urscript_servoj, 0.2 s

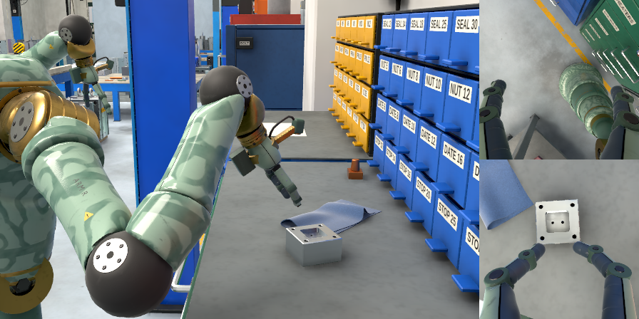R joints -25 61 64 136 -111 107 -52, 261 -396 94, 48 -22 -85, -41 -91 0, 23, tips 0 -17 96, 0 17 96. L joints 86 66 -47 132 -82 115 -26, 299 220 143, 25 5 -97, 1 -100 -5, 83, tips 0 50 96, 0 -49 97. Torso joints 439. Camera -250 -854 324, 65 72 -25, 74 -67 0
servoj([-0.4331, 1.0731, 1.1126, 2.3759, -1.9295, 1.8626, -0.9116]) # right
rq_move(185) # right
set_thumb([0.000, -0.017, 0.096]) # right
set_index([0.000, 0.017, 0.096]) # right
servoj([1.4923, 1.1546, -0.8131, 2.3122, -1.4296, 2.0149, -0.4546]) # left
rq_move(0) # left
set_thumb([0.000, 0.050, 0.096]) # left
set_index([0.000, -0.049, 0.097]) # left
set_torso([0.439])

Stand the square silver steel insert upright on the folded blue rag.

servoj([-0.4315, 1.0730, 1.1175, 2.3780, -1.9255, 1.8675, -0.9109]) # right
rq_move(186) # right
servoj([1.4935, 1.1545, -0.8124, 2.3123, -1.4288, 2.0157, -0.4538]) # left
